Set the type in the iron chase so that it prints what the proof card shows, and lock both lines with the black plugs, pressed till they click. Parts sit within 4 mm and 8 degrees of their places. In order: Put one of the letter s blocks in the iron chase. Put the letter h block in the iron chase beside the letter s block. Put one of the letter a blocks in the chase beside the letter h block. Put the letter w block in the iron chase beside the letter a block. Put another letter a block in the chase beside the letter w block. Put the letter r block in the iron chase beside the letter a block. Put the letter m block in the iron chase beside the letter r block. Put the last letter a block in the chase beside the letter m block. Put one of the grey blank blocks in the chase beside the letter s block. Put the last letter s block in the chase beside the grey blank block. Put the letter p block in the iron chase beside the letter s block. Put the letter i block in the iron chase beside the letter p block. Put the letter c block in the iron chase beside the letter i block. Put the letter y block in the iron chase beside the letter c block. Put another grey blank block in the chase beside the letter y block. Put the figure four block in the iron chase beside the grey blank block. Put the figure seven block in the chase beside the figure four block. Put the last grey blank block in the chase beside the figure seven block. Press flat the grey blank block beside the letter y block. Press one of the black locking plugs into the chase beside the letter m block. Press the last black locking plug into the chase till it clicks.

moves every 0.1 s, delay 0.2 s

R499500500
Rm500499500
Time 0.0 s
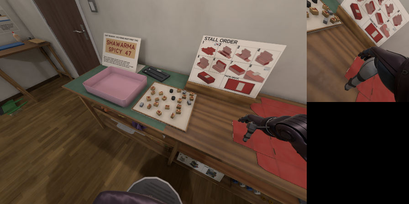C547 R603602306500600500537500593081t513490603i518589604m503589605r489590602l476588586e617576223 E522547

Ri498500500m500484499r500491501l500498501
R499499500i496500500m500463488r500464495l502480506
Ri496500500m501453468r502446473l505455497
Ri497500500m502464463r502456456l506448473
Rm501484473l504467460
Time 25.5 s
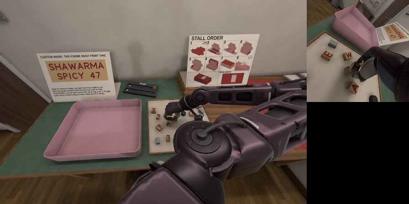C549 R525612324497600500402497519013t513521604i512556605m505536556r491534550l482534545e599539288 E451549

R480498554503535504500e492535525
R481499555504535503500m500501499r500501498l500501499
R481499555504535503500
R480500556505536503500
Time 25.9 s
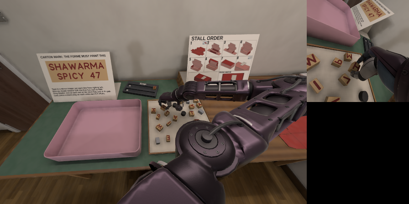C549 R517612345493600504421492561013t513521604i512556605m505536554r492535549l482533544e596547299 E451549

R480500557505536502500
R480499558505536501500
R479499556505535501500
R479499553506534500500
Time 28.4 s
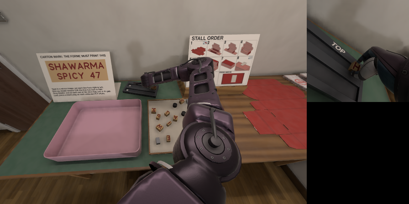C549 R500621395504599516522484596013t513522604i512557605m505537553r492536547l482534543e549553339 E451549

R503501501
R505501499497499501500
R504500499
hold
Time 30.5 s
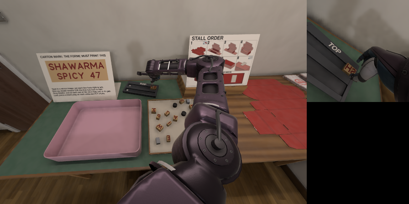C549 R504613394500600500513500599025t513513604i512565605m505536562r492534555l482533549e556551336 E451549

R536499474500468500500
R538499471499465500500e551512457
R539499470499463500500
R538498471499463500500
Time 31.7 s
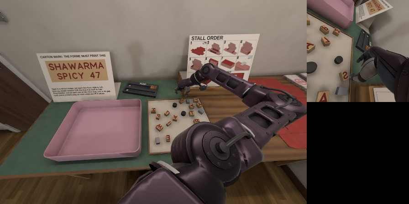C549 R548610363500600501405500532025t513513604i513565605m505536563r492534556l482533550e596561297 E451549

R526506480499475499500e502484500
R520503484499481499500e501487501
R513501489499487499500e500491502
R508501494499492500500e499493504
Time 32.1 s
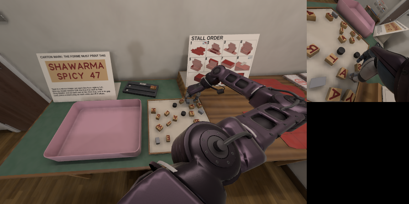C549 R560613354500600501400500494025t513513604i513565605m505536563r492534556l482533550e597559294 E451549

Re499496503
R500500499
hold
hold
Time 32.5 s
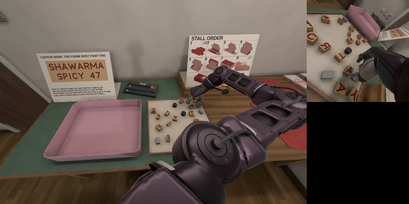C549 R563613352500600501401500484025t513513604i513565605m505536563r492534556l482533550e597557295 E451549

hold
R498512500e498494506
R498523500500499499500e496492511
R499525500e495491513
R499517500
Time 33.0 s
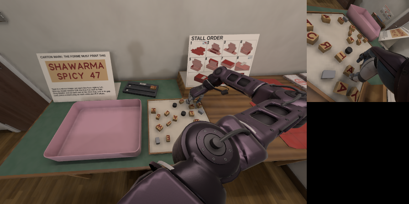C549 R563617352500600500401500484025t513513604i513565605m505536563r492534556l482533550e597554296 E451549

R499508499
hold
R499500500
hold
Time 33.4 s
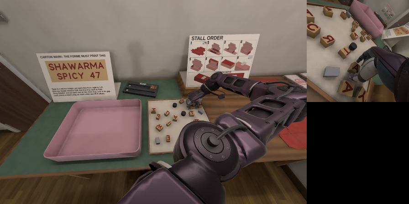C549 R563622352501600500401501483025t513513604i513565605m505536563r492534556l482533550e596554298 E451549

hold
Rt500505500i500495500
hold
Rt500505500i500495500
Rt500504500i500495500
Rt500504500i500495500
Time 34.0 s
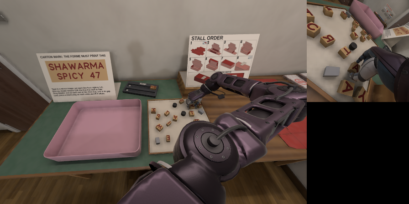C549 R563622352501600500401501483020t513516604i513562605m505536563r492534556l482533550e596554298 E451549

Rt500504500i500495500
Rt500501500i500498500
Rt500507498i501492498m500500499r500500499l500500499
Rt501514496i502486495m500500497r500500497l500500498
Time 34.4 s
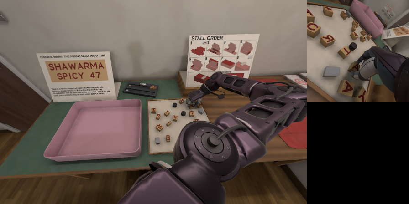C549 R563622352501600500401501483015t513520605i512558606m505536563r492534556l482533550e596554298 E451549

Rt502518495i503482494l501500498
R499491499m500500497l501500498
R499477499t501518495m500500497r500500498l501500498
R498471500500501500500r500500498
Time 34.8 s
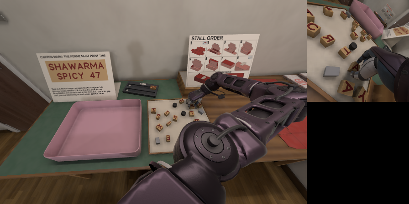C549 R563622352501600500401501483013t513521604i513556605m505536560r492534553l482533548e596554298 E451549

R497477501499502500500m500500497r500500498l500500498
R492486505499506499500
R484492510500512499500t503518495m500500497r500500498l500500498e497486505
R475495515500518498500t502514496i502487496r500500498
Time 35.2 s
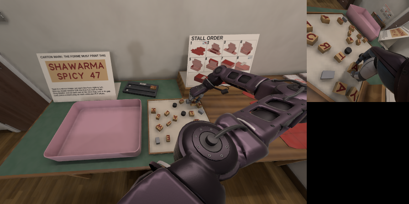C549 R562612353501600500401501487005t512526603i514551604m506537556r492534551l482533546e597551296 E451549

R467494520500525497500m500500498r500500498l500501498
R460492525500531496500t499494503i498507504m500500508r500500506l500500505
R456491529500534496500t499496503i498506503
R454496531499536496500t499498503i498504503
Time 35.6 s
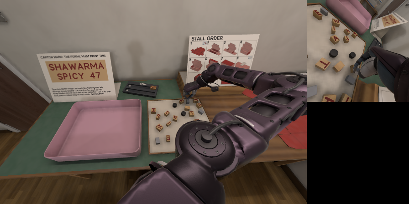C549 R553611359504600499401504513000t513534601i516543602m506537554r492533549l482533544e595546299 E451549

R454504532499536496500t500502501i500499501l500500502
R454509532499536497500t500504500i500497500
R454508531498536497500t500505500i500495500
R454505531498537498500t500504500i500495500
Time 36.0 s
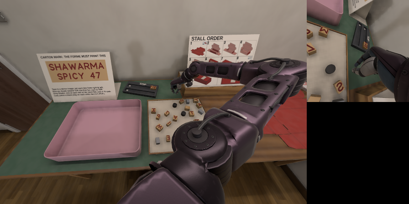C549 R536611371509599493419511557000t513531604i514547606m506537562r492533555l482533550e589541309 E451549

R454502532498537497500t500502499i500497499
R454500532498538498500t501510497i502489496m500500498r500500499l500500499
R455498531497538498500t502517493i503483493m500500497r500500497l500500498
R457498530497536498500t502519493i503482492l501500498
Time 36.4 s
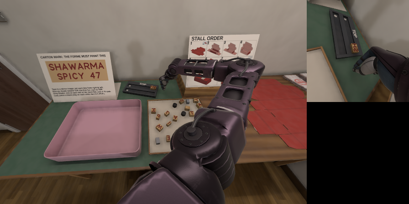C549 R518613383507599485456516588000t513534604i514544605m506537562r492533555l482533550e577548323 E451549

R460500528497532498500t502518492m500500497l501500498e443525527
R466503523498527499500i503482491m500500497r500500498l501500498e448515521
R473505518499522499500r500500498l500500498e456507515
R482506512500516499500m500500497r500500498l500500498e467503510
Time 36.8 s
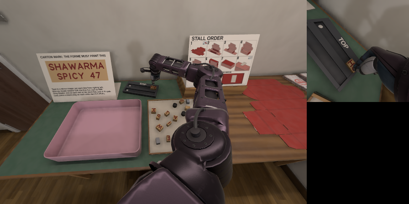C549 R501613394499598478500522598000t511537604i515543605m506537559r492533553l483533547e557560335 E451549

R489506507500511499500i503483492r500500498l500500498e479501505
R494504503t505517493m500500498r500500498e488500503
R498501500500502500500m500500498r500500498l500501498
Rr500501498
